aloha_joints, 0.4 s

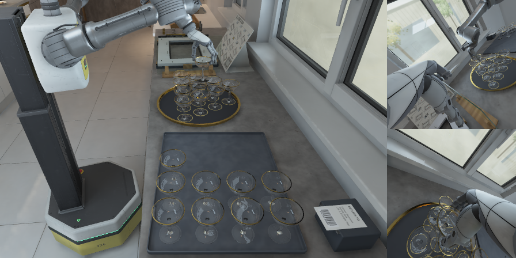R joints 105 36 -93 82 -105 87 -73, 678 -45 221, 2 1 -100, 77 -63 1, 79, tips 11 5 134, 24 101 137, 7 99 135, -11 98 131. L joints 10 95 19 127 110 -54 3, 517 348 384, 23 -21 -95, -71 63 -31, 104, tips 9 10 133, 25 -112 135, 6 -113 135, -11 -113 131. Torso joints 683. Base. Camera 227 -1237 704, 26 77 -58, 95 -32 0
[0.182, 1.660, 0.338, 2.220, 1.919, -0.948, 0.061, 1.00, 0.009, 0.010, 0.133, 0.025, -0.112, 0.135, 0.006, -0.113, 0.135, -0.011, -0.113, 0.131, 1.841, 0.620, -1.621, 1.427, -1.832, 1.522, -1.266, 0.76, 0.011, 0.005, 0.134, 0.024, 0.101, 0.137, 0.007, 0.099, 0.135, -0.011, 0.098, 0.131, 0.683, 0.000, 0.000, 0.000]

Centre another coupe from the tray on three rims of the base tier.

[0.182, 1.660, 0.339, 2.220, 1.919, -0.949, 0.061, 1.00, 0.009, 0.010, 0.133, 0.025, -0.112, 0.135, 0.007, -0.113, 0.135, -0.011, -0.113, 0.131, 1.841, 0.621, -1.621, 1.427, -1.831, 1.522, -1.266, 0.82, 0.011, 0.001, 0.134, 0.024, 0.104, 0.137, 0.007, 0.103, 0.135, -0.011, 0.102, 0.131, 0.683, 0.000, 0.000, 0.000]
